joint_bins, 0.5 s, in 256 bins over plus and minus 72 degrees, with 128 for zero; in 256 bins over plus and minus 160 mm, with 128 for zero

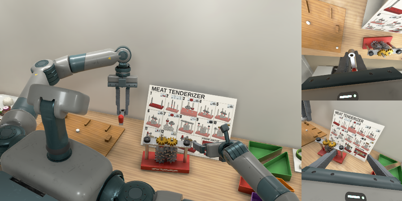R joints 94 77 -98 128 -112 31 -156, 608 -273 228, 65 53 -54, 63 -78 0, 128. L joints 93 32 -81 85 -68 102 -93, 602 152 229, -30 -16 -94, 49 -87 -1, 26. Torso joints 735. Base. Camera -460 -565 1169, 73 39 -57, 49 -87 2

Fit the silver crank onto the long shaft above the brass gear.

130 128 129 128 130 129 127 255 140 111 115 116 138 128 105 0 122 128 128 128
